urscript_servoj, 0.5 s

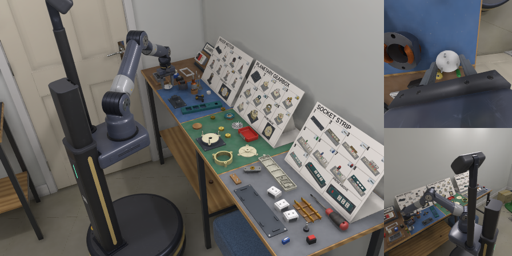R joints -30 60 57 1 63 128, 565 296 29, -1 1 -100, -99 14 1, 56. Torso joints 524. Base. Camera -596 -1481 1088, 50 67 -55, 77 -64 -8
servoj([-0.5242, 1.0489, 1.0009, 0.0168, 1.0967, 2.2327])
rq_move(125)
set_torso([0.524])
set_base([0.000, 0.000, 0.0000])

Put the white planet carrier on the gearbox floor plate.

servoj([-0.4440, 0.8664, 1.1992, 0.0157, 1.0803, 2.2196])
rq_move(147)
